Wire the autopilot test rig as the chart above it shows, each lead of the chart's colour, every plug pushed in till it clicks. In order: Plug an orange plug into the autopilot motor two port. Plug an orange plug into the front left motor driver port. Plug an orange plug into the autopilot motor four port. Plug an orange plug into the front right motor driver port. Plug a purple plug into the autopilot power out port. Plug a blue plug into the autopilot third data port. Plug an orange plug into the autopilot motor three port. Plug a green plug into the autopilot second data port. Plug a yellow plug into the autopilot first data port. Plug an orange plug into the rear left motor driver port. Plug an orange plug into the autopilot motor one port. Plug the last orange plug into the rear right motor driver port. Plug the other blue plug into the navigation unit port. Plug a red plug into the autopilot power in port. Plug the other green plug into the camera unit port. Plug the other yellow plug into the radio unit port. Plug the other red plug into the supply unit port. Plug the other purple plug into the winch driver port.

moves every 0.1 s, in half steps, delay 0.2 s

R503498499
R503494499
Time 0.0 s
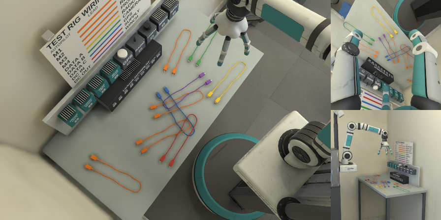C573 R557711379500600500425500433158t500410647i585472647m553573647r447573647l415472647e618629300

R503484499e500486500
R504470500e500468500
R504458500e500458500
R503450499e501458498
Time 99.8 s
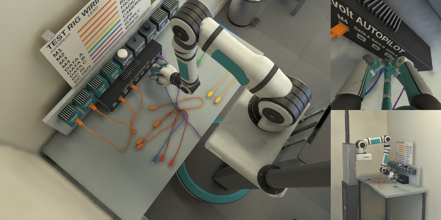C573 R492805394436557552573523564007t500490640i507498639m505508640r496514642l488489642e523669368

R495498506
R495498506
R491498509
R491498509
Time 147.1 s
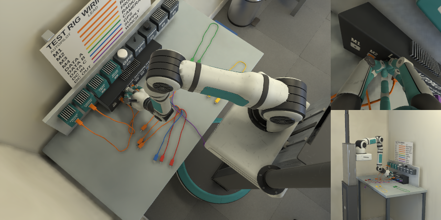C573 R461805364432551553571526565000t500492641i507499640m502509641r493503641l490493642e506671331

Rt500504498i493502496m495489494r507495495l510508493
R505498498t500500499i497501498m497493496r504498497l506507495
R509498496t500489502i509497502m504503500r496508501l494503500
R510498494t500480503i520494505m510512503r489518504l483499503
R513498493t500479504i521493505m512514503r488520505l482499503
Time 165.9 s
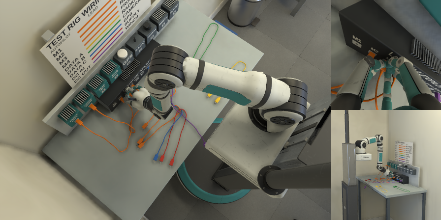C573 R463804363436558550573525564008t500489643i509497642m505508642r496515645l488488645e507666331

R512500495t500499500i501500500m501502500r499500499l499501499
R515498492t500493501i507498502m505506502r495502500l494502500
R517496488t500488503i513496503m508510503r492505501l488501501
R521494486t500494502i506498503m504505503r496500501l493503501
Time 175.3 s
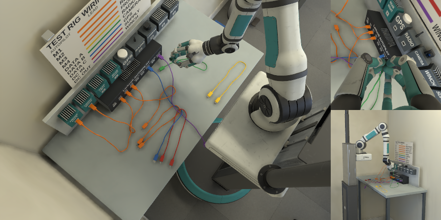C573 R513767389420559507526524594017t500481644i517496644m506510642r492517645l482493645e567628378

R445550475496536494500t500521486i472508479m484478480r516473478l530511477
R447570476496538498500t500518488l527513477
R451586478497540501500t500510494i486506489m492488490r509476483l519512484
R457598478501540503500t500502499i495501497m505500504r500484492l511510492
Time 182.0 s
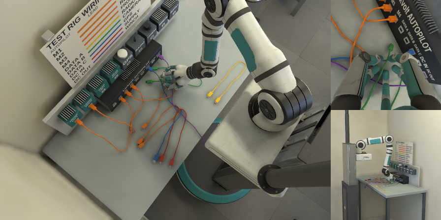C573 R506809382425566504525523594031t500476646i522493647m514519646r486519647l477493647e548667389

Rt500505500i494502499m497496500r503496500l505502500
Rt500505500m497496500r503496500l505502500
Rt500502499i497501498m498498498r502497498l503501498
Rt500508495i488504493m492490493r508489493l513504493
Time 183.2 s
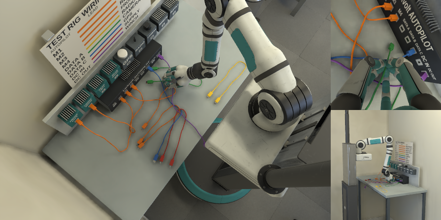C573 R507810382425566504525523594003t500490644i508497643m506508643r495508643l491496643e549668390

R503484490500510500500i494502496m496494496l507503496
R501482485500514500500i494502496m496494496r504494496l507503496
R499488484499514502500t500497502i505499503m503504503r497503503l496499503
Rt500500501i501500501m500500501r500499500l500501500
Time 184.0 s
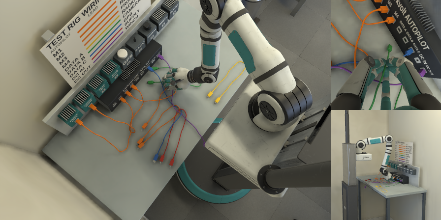C573 R507807379425566511534524591011t500487646i512496646m508511646r492510646l488496646e545666387

R501498498500502500500m500500499r501500500l500500499
R500496491502508501500r501499499l500500499
R498494477502516501500
R499494466500524500500
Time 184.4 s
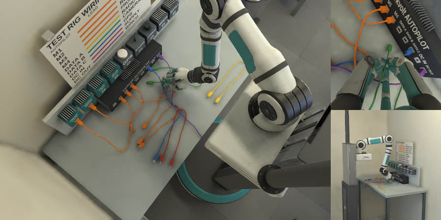C573 R507807379425566512535524591013t500486647i513496647m509511647r491512647l486495647e544666386

R501496462500526500500
R500498464500526500500
R498498468500526500500
R497500470502524501500
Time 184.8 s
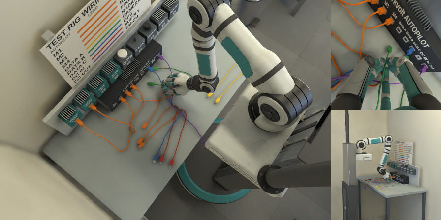C573 R507806372429566524550524583012t500486647i513496647m509511646r492511646l486495646e531668376

R496504471502524501500
R497506479500520500500t500497500i503499500m502503500r498503500l497499500
R498504490t500493500i507498500m504506500r496506500l494498500
Rt500490500i510497500m506508501r494508500l491497501
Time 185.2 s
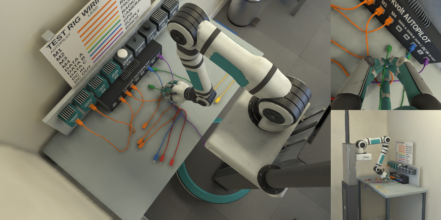C573 R506807366434566537564524573012t500486647i513496647m509511646r492511646l486495646e518671361

Rt500489500i511496501m506510501r493509501l489497501
Rt500489499i512496500m507510500r493510500l488496500
Rt500492500m505507500
Rl495498500
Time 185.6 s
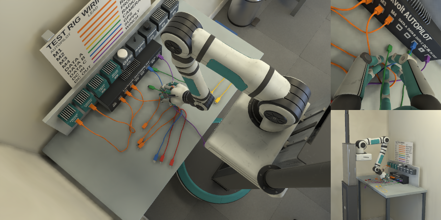C573 R506808366435566539566524571033t500475647i523493647m514520647r486520647l477492647e517671360

hold
R502498501
R501496503
R499494502
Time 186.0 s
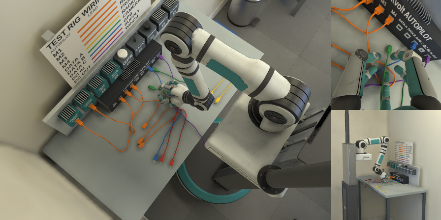C573 R506808366435566539566523571046t500468647i530490646m518525647r482525646l471490646e517671360

R499492502
R499490502
R501488503
R499482502
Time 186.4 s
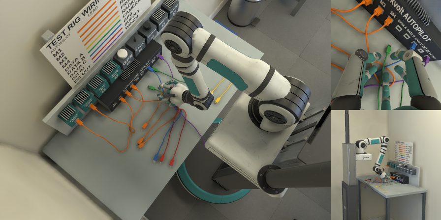C573 R505806366435566539566524571047t500468647i530490646m518525647r482525646l470490647e517669360

R499472502500504500500
R496468504500506500500
R490476506502506501500
R484488510502506501500
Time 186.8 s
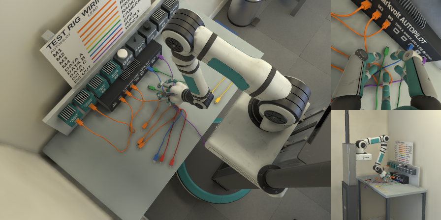C573 R504802367436566540567523570047t500468647i530490646m518525647r482525646l470490647e517663357

R476496517500508500500
R465498525500510500500
R456500529500510500500
R462500526500508500500
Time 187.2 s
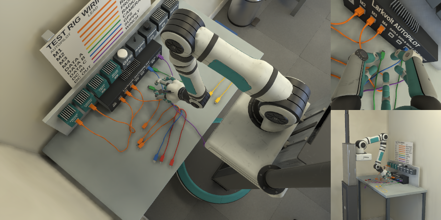C573 R499800370438565543571523566047t500468647i530490646m518525647r482525646l470490647e516660354

R482498513
R498496504500502500500
hold
R503498499
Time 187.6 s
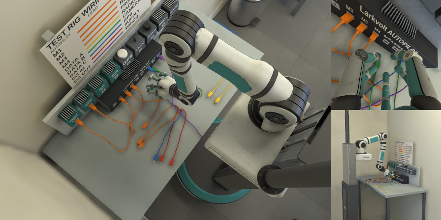C573 R493800374440566546574523563047t500468647i530490646m518525647r482525646l470490647e516658352

R500502500500496500500t500498500i502499500m502502500r498502500l497499500
R496510503500486500500
R495520506499476502500
R494528508499472502500l499500500
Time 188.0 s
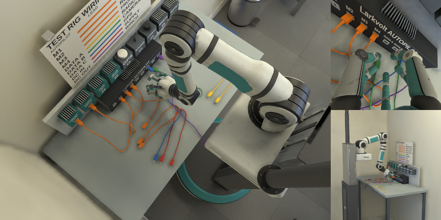C573 R492800374439566545573523565048t500468647i531490646m519526647r481526646l469490647e517659354

R494530508500474500500i501500500m500501500
R496528504500480500500
R497524501500486500500
R500520500
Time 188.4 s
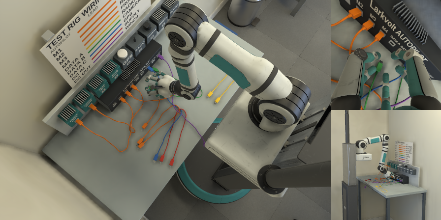C573 R490807375432565533559523577051t500466647i532489646m520527647r480527646l468489647e521666364

R502512501t500504500i497501500m498497500r501498500l503501500
R503508499t500507500i494502500m496494500r503495500l506502500
R503508499t500510500i491503500m494492500r504493501l509503500
R502508501t500511500i489504500m493491500r504491501l510504500
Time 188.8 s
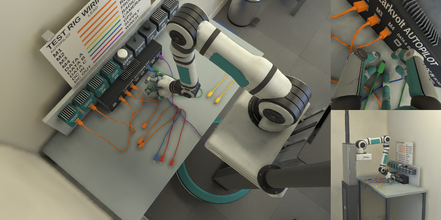C573 R490810375431566530556523580048t500468647i531490646m519526647r483526646l469490647e521669365

R502506501t500506500i490503500m497496500r503492501l506503500
R500504500499500502500t500505500i495502500m497495500r500495501l505502500
R500502500t500502499i498501499m498498499r499497499l502502499
R502502501t500507497i493502496m494492496r502492496l508504496
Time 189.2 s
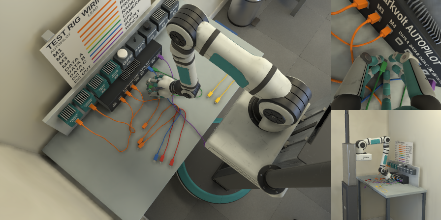C573 R490812375431566530556522580028t500479647i521493647m513519647r490519647l479492647e521670366

R502502501t500511494i487504492m491487492r506486492l515507492
R500502500t500511495i486504493m491488492r506486493l515507492
Rt500506497i491503495m494492495
Rt500502499i496502498m497497498r501490496l508508495
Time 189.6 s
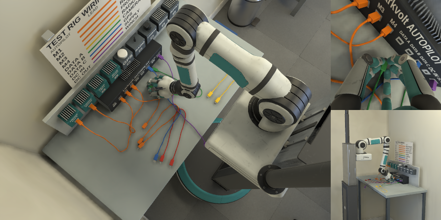C573 R490813375431566530556523580011t500487643i512496642m507510642r495516644l484490645e521671366

R503492499t500492504i508498505m505507505r494502503l496503502
R504486500r493502504l495503503
R502482501t500496503i505499504m503504504r492500502l494504502
R502480501t500498501i503499502m502502502r496497500l499504500
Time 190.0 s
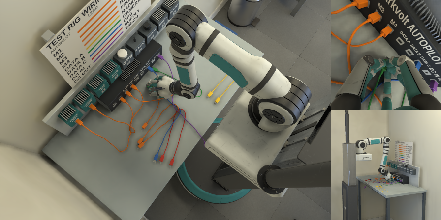C573 R490812375431566530556523580014t500486644i513496643m508510643r494517645l484490645e521670366

R502480501t500509496i489503494m493490494r507486492l514507492
R503478499t500517490i476508484m485480484r516475482l528511482
R502474501t500523484i469510475m481474475r519469473l534514473
R503472499t500517488i476508481m485480481r513472478l527516478
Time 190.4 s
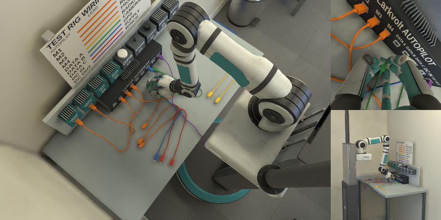C573 R490808375431566530556523580013t500487644i513496644m507510644r493516646l484491646e522665365

R502476501t500514490i479507483m486482482r512475480l524517480
Rt500513491i480506485m487482483r511475481
R502496501r511476481l523516481
Ri481506485
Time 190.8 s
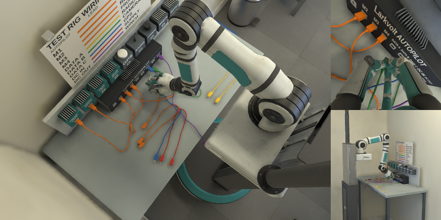C573 R490803375431566530556523580005t500491642i508497641m505507642r497514644l488489644e523661364

Rm487483484r510476482l523516482
Rl522516482
R504498502i481506485
R508502511502510505500t500512491
R510506521503520508500
R509508522504524511500t500512492
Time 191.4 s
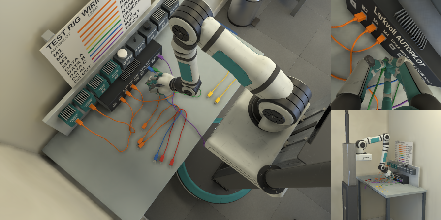C573 R490803376430565530556523579005t500491642i508497642m505507642r497514644l488489644e522662365

R505506521504524511500m488483485
R497504519504520509500
R492502516504518509500
R488502514503518508500i482506486
